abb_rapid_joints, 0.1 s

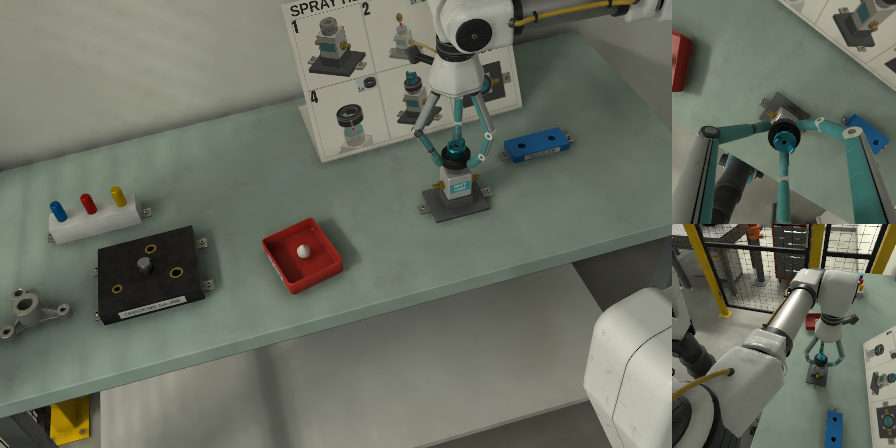R joints 99 35 -95 104 95 -88 167, 586 -107 962, -1 0 -100, -14 -99 0, 45, tips 0 -28 199, 26 14 199, -25 15 199. Torso joints 342. Base. Camera -157 396 1769, 64 -23 -73, -45 -88 -12
MoveAbsJ [99.5,35.4,-95.2,104.4,95.3,-87.6,166.7], vmax, fine, tool0;
g_MoveTo 44.8;
Set_thumb [0.0,-28.4,199.0];
Set_index [25.6,14.1,199.5];
Set_middle [-24.8,14.6,199.3];
Set_torso [342.5];
Set_base [0.0,0.0,0.0];

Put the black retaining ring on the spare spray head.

MoveAbsJ [99.5,35.3,-94.9,104.4,95.4,-87.9,162.5], vmax, fine, tool0;
g_MoveTo 46.3;
Set_thumb [0.0,-29.9,198.4];
Set_index [26.5,15.0,198.8];
Set_middle [-25.7,15.5,198.7];
